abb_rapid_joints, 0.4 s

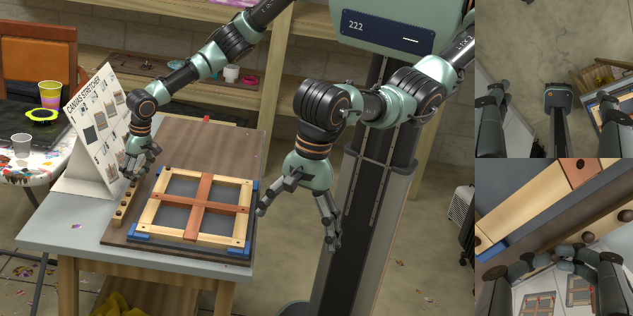R joints -3 38 57 44 -62 -23, 330 -559 44, 0 0 -100, 100 0 0, 5, tips 0 -12 128, 12 10 130, -12 10 130. L joints 51 -15 52 -10 -104 100, 640 93 339, 0 0 -100, 0 -100 0, 126, tips 0 75 145, 12 -74 147, -12 -74 147. Torso joints 932. Base. Camera 1446 429 891, -77 -45 -45, -56 82 13
T_ROB_R: MoveAbsJ [-2.7,38.1,56.5,44.4,-61.6,-22.6], vmax, fine, tool0;
T_ROB_R: g_MoveTo 4.9;
T_ROB_R: Set_thumb [0.0,-12.1,128.3];
T_ROB_R: Set_index [11.5,9.6,130.1];
T_ROB_R: Set_middle [-11.5,10.2,130.2];
T_ROB_L: MoveAbsJ [50.9,-15.4,52.0,-10.0,-103.7,99.7], vmax, fine, tool0;
T_ROB_L: g_MoveTo 126.1;
T_ROB_L: Set_thumb [0.0,75.1,145.4];
T_ROB_L: Set_index [11.5,-74.1,146.5];
T_ROB_L: Set_middle [-11.5,-74.1,146.5];
Set_torso [932.1];
Set_base [0.0,0.0,0.0];

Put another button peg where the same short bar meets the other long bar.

T_ROB_R: MoveAbsJ [-12.8,43.3,72.3,47.7,-64.5,-13.2], vmax, fine, tool0;
T_ROB_R: g_MoveTo 0.0;
T_ROB_R: Set_thumb [0.0,-9.0,126.6];
T_ROB_R: Set_index [11.5,5.7,128.9];
T_ROB_R: Set_middle [-11.5,5.2,128.3];
T_ROB_L: MoveAbsJ [50.6,-15.4,52.4,-10.0,-103.8,99.7], vmax, fine, tool0;
Set_base [-0.1,0.0,0.0];
